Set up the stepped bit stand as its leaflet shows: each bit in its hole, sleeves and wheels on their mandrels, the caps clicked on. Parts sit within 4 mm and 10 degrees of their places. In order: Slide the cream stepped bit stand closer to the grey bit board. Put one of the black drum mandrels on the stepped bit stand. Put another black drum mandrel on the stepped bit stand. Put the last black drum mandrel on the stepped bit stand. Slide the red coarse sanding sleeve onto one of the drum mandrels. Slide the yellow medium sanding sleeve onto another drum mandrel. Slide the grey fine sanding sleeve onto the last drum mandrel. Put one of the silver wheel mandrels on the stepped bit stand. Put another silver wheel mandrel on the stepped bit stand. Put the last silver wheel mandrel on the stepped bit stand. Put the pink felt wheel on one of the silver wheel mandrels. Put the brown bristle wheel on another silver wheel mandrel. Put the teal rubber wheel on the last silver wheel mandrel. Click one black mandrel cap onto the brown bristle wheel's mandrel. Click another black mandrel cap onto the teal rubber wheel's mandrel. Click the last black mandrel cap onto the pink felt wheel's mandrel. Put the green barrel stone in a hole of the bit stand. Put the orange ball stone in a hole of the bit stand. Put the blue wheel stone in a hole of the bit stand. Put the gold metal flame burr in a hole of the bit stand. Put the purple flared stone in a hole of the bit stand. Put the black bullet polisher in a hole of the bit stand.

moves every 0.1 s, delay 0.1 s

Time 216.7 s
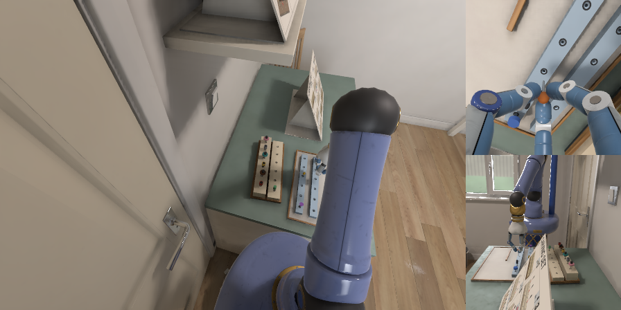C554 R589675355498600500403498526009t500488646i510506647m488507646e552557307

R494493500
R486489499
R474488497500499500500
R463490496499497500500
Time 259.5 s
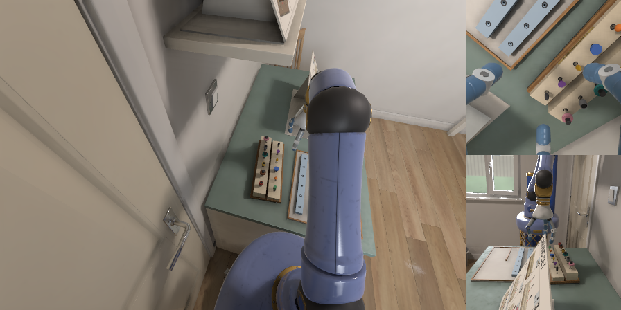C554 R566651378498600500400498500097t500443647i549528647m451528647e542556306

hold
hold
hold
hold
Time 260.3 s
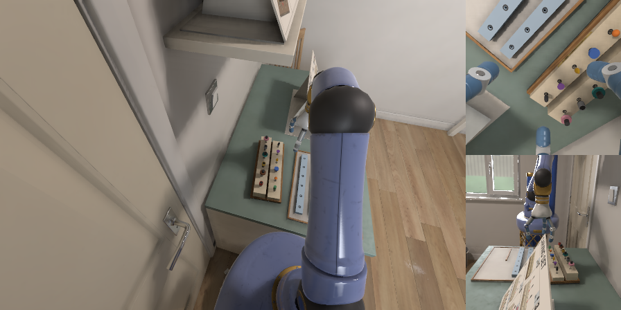C554 R567651377498600499400498500100t500442646i550529647m450529647e542556306

done
